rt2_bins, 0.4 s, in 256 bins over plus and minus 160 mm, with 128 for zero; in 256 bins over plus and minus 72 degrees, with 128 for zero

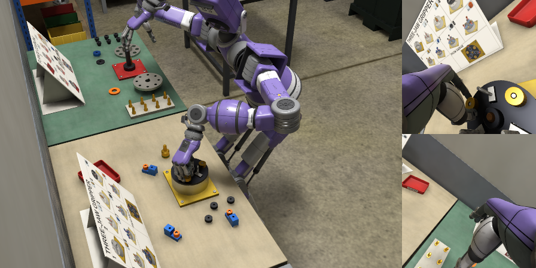R 422 -156 331, 0 0 -100, 100 0 0, 96, tips 15 -12 123, 21 106 124, 4 106 125, -13 107 122. L 472 397 91, -9 22 -97, -92 -38 0, 10, tips 14 -29 124, 15 -65 125, 7 -45 63, -11 -44 56. Base. Camera 888 1447 1211, -32 -70 -64, -90 43 -2

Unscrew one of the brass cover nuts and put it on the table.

0 128 128 128 128 128 128 0 128 128 128 128 128 128 128 128 128 128 128 128 129 129 128 128 128 211 255 128 128 128 128 128 128 128 128 128 128 128 128 128 128 128
